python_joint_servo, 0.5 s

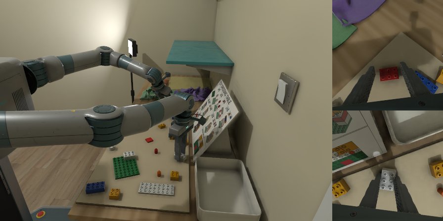R joints 86 -7 -93 43 -90 85 -95, 730 91 809, 0 0 -100, -56 -83 0, 30. L joints 96 63 -108 94 -121 71 -95, 689 573 837, 37 37 -85, 72 -69 1, 61. Torso joints 611. Base. Camera 658 -642 1384, 1 90 -44, 100 0 2
right.servo_j([1.509, -0.130, -1.631, 0.759, -1.576, 1.489, -1.654])
right.gripper.move(0.030)
left.servo_j([1.671, 1.106, -1.890, 1.636, -2.107, 1.238, -1.655])
left.gripper.move(0.061)
torso.move(0.611)
base.move(0.000, 0.000, 0.000)

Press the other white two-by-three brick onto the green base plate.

right.servo_j([1.534, -0.068, -1.626, 0.906, -1.573, 1.500, -1.631])
right.gripper.move(0.020)
left.servo_j([1.672, 1.106, -1.890, 1.637, -2.107, 1.239, -1.654])
